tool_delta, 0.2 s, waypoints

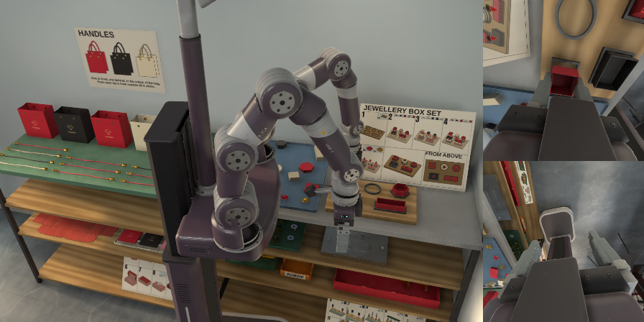R 220 871 893, 0 100 0, -15 0 -99, 94. L 345 1054 1395, -1 100 0, -29 0 -96, 44. Base. Camera 1122, -3 57 82, 100 6 0

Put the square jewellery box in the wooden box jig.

R500500500500500500500 L503501510500501500495 B500500500
